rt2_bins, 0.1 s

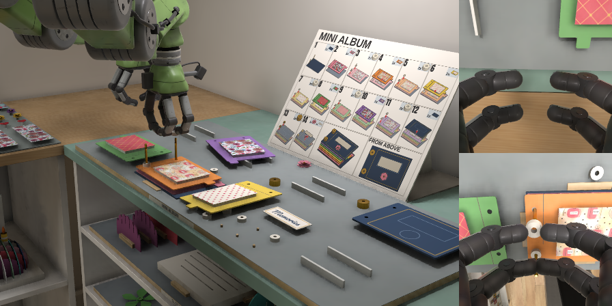R 419 173 884, 0 -1 -100, -1 -100 1, 10, tips 18 -14 131, 18 12 131, -18 7 130, -18 -5 130. L 485 422 887, 0 0 -100, -100 1 0, 23, tips 18 20 131, 18 -19 131, -18 -19 131, -18 20 131. Base. Camera -225 -936 1277, 55 77 -32, 81 -58 1

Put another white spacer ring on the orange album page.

0 128 128 126 128 128 128 255 128 128 128 128 128 128 128 128 128 128 128 128 128 128 128 128 128 128 208 128 128 128 128 128 128 128 128 128 128 128 128 128 128 128
